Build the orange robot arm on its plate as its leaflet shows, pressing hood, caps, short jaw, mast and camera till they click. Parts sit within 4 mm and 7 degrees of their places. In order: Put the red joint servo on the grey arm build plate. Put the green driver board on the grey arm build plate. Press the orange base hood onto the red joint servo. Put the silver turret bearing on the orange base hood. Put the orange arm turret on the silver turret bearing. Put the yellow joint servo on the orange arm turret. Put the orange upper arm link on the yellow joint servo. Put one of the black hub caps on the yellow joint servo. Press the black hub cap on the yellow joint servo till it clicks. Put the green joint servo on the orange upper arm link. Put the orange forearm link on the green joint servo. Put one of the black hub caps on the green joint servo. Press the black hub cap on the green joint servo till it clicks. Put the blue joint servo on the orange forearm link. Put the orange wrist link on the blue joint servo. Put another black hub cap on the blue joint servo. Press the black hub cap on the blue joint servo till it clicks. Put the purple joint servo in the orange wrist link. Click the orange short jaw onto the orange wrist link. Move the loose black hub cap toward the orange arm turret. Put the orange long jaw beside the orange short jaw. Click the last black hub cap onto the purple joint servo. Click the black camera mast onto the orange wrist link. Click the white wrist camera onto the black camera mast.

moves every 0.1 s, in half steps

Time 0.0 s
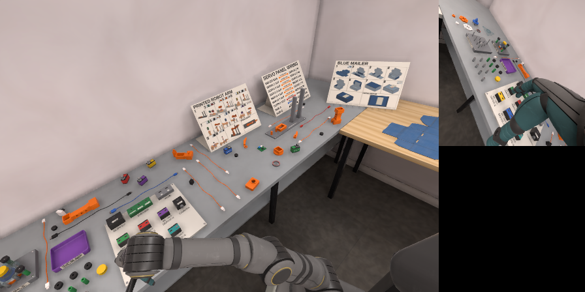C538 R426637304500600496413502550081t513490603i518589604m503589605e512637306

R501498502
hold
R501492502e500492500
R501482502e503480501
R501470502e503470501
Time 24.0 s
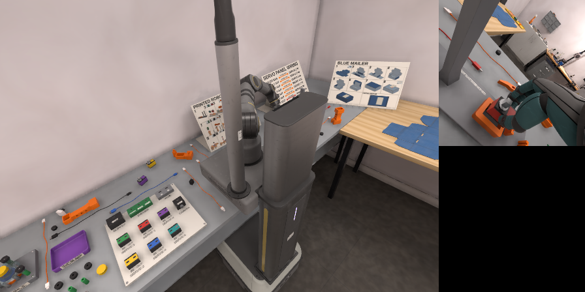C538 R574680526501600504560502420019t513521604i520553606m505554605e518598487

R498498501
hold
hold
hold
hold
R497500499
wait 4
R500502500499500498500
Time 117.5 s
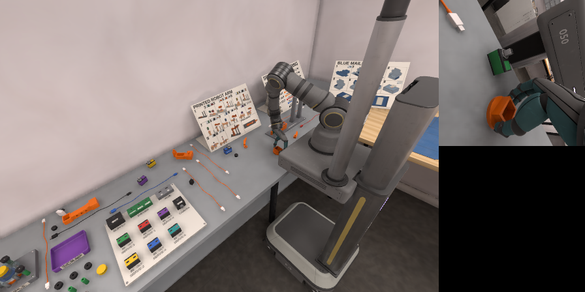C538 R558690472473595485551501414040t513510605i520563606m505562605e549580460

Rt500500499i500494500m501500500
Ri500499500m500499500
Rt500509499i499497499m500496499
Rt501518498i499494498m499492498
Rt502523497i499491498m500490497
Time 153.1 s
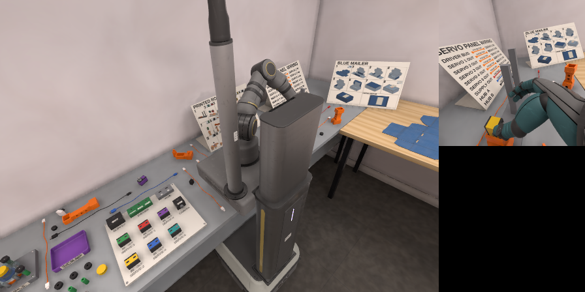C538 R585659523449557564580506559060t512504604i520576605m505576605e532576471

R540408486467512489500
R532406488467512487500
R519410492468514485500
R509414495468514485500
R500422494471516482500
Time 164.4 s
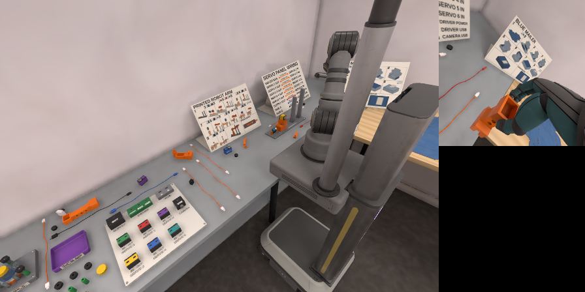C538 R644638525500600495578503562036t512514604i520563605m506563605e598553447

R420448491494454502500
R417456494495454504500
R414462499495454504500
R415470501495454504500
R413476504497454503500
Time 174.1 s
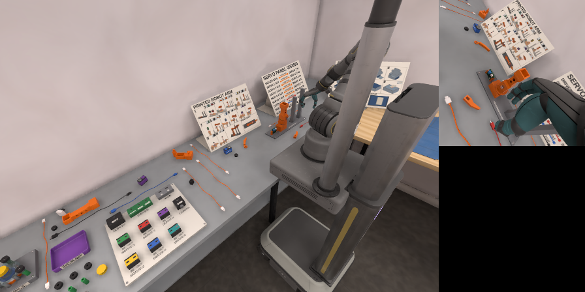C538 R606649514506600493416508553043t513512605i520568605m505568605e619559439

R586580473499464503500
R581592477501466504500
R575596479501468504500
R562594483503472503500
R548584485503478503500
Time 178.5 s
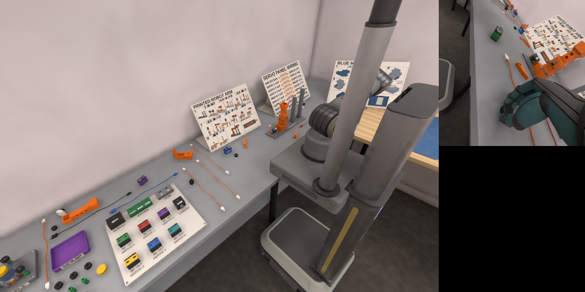C538 R630693506502600496402502517015t513525604i520552605m505553605e640593450

hold
R498498501m499493497
R498486501
R494472502503500497500
R483460505510498486500
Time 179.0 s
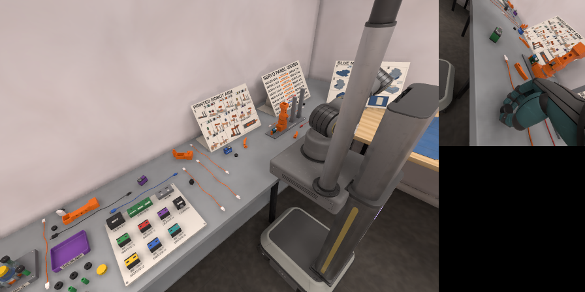C538 R630691507502600497402503518014t513526604i521552605m505553605e640591449

R468456512520494477500
R455458516526492469500
R451464517527490466500
R453470517525490467500
R459474515525488467500
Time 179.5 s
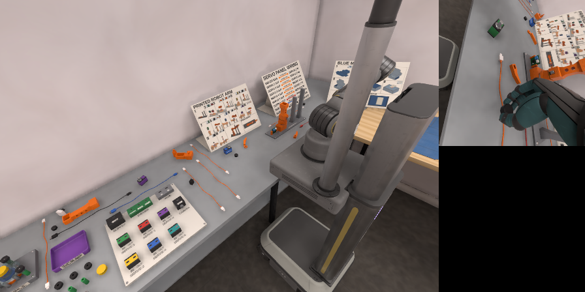C538 R622682510524596515403522514014t513526604i521552605m505553605e633576446

R466478511525486467500
R469482508525484465500
R475486506523482466500
R476488505521480466500
R480490502519478467500
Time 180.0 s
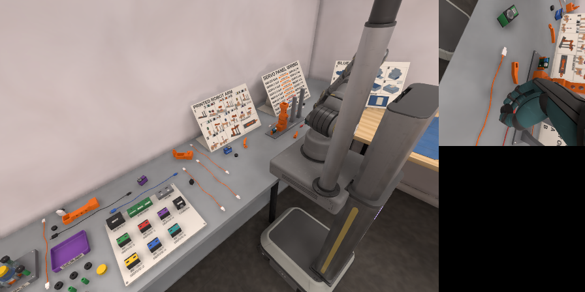C538 R616678513545582537411545508014t513526604i521552605m505553605e623565447

R479490500519478467500
R481492500520476469500
R481492500518474469500
R483494499516472470500
R483494499514470471500
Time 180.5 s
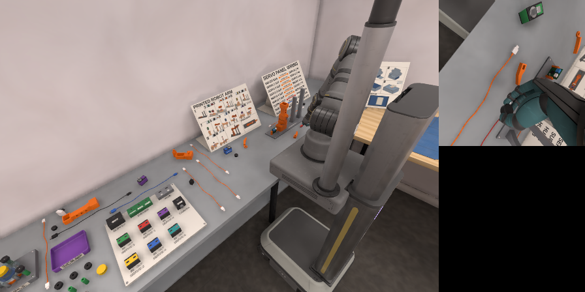C538 R612676513553563557424565500014t513526604i521552605m505553605e610559450

R483496499515468472500
R483498499513466475500
R483498499514464477500
R484498501512464477500
R482498502511462480500
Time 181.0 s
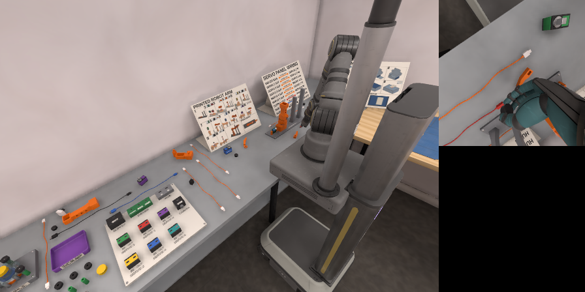C538 R608675513546545576439579489014t513526604i521552605m505553605e602558453

R480498502512462484500
R478500503510460486500t502513497i498492498
R478500503512458490500
R476500505510458493500
R476498505511458495500
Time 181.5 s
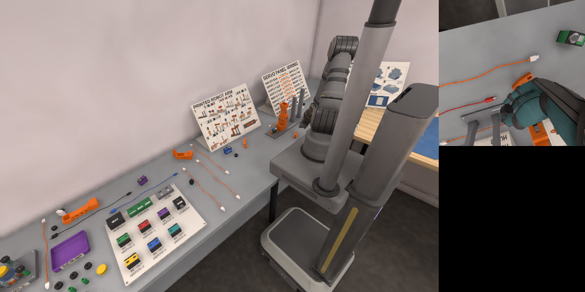C538 R602674514523534591453586480014t513525605i520551605m505552605e603559454

R473498506511458496500
R471498507510456499500e535514498
R471500509511456503500
R473500508512458505500
R473500508513458509500
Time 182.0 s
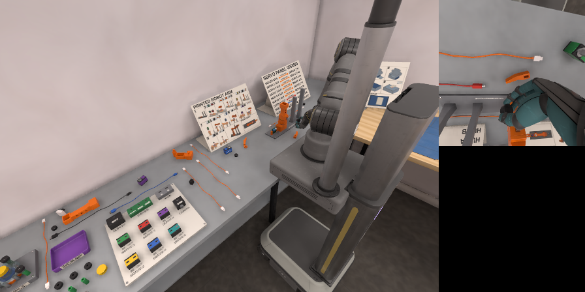C538 R596674515495527596461588473014t514525605i520551606m505552605e610562454

R471498509514458510500
R474500510514458512500
R474500512514460512500
R475502514515460514500
R477502513514462517500
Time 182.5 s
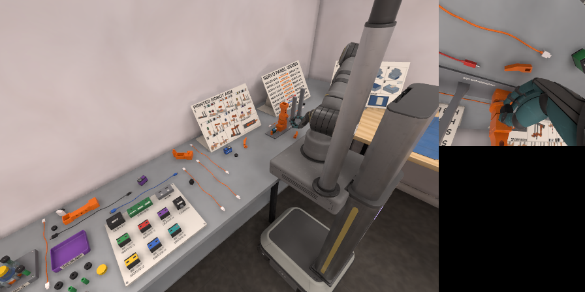C538 R588673518460513591463588471014t514525605i520551606m505552605e617568457

R479504513515462521500
R485504511515466521500
R490504507510476514500
Rt500513495m501494498
hold
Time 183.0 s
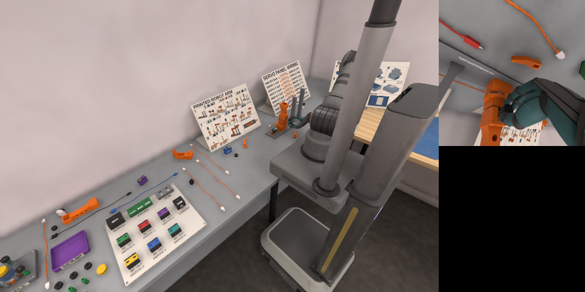C538 R584673519440499580459586470014t514525605i520551606m505552605e621576461

hold
hold
R493498504500502500500
R488496508
R488496508500502500500
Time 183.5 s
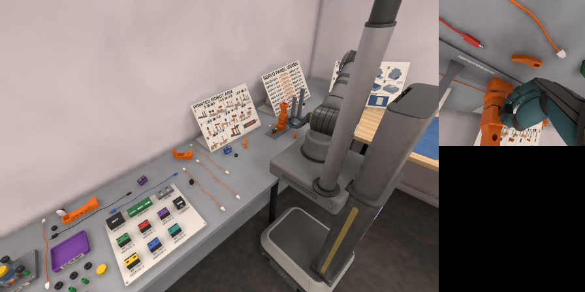C538 R583673520440499580459586470014t512525604i520551605m506553605e621576461

hold
hold
hold
Rt502513496
R501500502
hold
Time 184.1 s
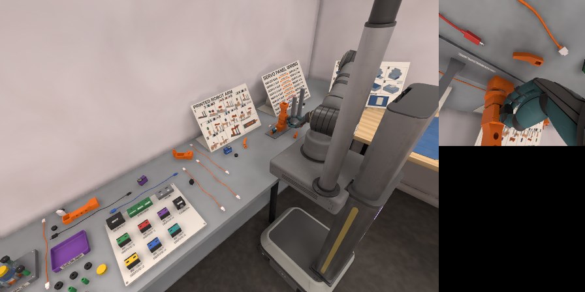C538 R583673520441499580458586470014t513525604i520551605m506553605e620576461

R501502504
R499500503
R499500503
R497500503
R497500505
R495500506
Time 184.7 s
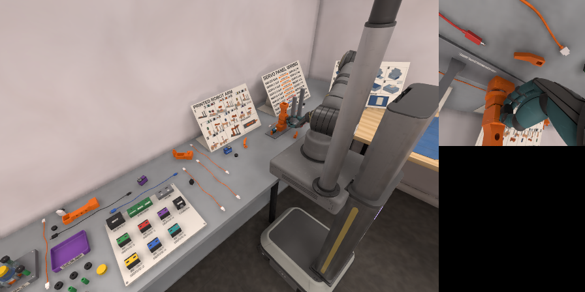C538 R583673521441499580458586470014t513525604i520551605m506553605e620576462

R495500506
R495500506
R495498506
R495498506t503513496
R495498506
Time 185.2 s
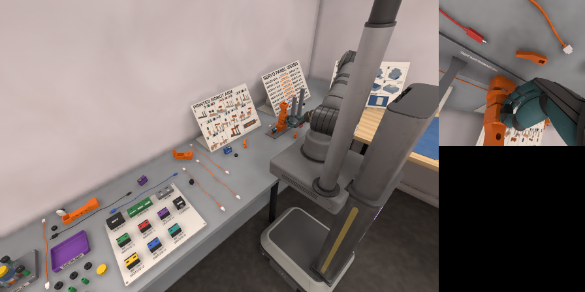C538 R582673522441499580458586470014t513525604i520551605m506553605e620576462

hold
hold
hold
Rt501510498i499494498m499496499
Rt500503499i499498499m500499499
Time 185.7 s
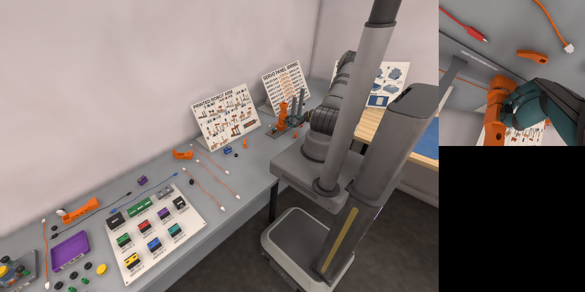C538 R582673522441499580458586470014t514525604i520551606m506552605e620576462

Rt500499500i500501500m500501500
Rt500499500i500501500
Rt500498500i500502500m500502500
Rt500498500i500502500m500503500
Rt500495500i500507500m500506500
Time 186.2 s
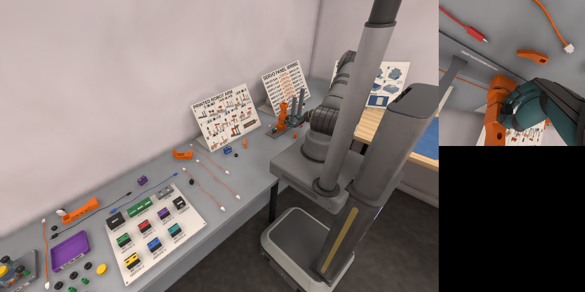C538 R582673522441499580458586470021t514522604i520554606m506556605e620576462

Rt499494500i500510500m500509500
Ri500508500m500506500
Ri500504500
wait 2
R501500497
R507498489
